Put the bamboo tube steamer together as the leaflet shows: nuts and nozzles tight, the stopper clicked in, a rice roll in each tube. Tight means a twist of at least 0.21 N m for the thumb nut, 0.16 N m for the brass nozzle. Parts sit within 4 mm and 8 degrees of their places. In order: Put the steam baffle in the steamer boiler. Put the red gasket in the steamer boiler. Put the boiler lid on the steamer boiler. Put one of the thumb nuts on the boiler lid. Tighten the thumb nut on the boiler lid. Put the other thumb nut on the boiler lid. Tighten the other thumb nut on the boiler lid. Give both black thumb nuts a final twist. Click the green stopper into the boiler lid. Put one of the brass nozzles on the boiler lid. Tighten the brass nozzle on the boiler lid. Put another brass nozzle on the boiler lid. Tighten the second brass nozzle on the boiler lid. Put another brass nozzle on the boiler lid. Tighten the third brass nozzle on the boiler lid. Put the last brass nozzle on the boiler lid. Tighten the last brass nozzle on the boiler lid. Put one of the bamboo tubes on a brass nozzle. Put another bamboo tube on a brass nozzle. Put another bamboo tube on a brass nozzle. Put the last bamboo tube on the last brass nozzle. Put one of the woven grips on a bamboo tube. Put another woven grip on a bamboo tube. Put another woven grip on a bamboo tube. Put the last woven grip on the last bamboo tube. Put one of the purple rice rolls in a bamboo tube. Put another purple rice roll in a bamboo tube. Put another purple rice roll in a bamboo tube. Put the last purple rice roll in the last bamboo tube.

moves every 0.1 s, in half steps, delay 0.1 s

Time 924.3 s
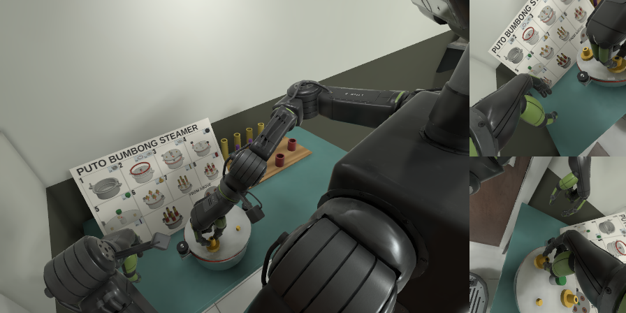C538 R478633334500600499404499473000t510537624i519559625m506545570r491540563l479540556e545575405 L438626315500600500536500407041t515481624i523425625m506425625r490460566l478461560e484634266

Rt505498500i498502500
Rt504495500i498504500
Rt503494500i499506500
Rt499495500i501504500
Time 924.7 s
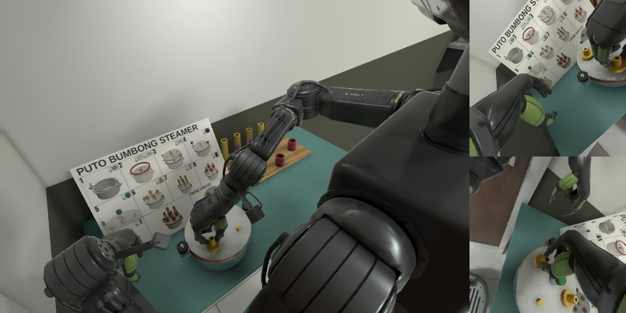C538 R478633334500600499404499473005t516534624i516562625m507545570r491540563l479540556e545575405 L438626315500600500536500407041t515481624i523425625m506425625r490460566l478461560e484634266

Rt493498500i506502500
Rt488502500i511497500
Rt487506500i511494500
Rt492507500i507493500
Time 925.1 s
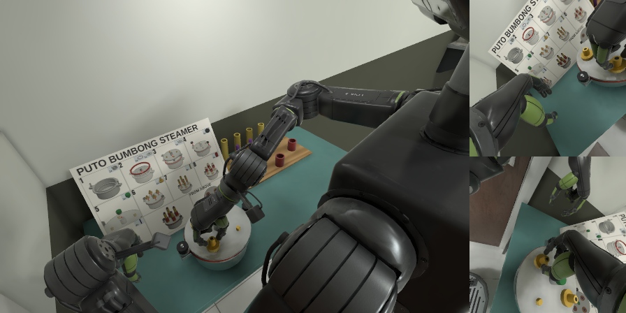C538 R478633334500600499404499473010t510530624i522565625m506545570r491540563l479540556e545575405 L438626315500600500536500407041t515481624i523425625m506425625r490460566l478461560e484634266

Rt500509500i500492499
Rt507512499i495489497
Rt510512498i494488496
Rt511507499i496493498
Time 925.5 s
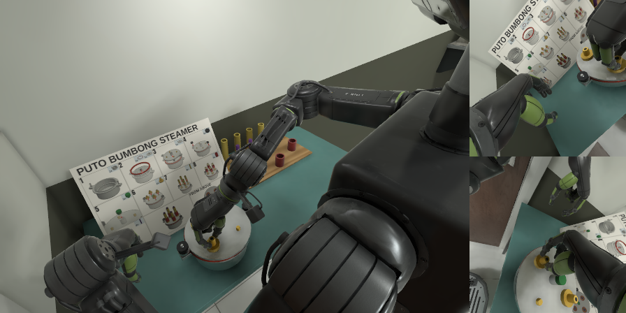C538 R478633334500600499404499473000t504539624i526556624m506545570r491540563l479540556e545575405 L438626315500600500536500407041t515481624i523425625m506425625r490460566l478461560e484634266

hold
Rt510505498i496494497
Rt511506497i496493496
Rt511507497i495492496
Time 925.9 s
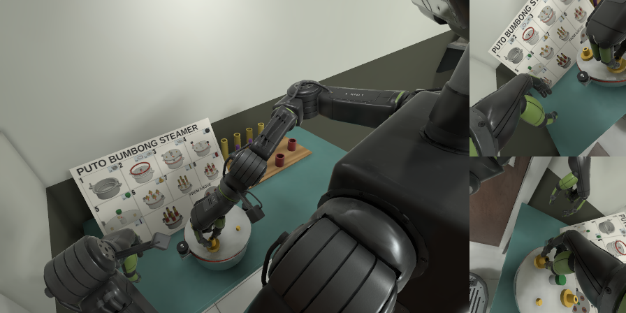C538 R478633334500600499404499473000t506540624i524556625m506545570r491540563l479540556e545575405 L438626315500600500536500407041t515481624i523425625m506425625r490460566l478461560e484634266

Rt511508497i496491496
Rt510510497i496490497
Rt509511496
Rt509511496
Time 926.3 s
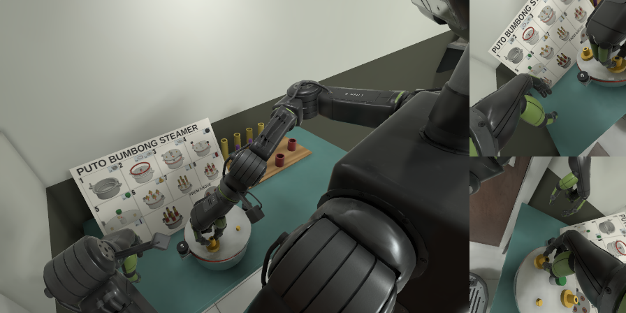C538 R478633334500600499404499473001t511536624i518559625m506545570r491540563l479540556e545575405 L438626315500600500536500407041t515481624i523425625m506425625r490460566l478461560e484634266

Rt504496500i499503500
Rt503493500i500505499
Rt501494500
Rt496496500i504503500
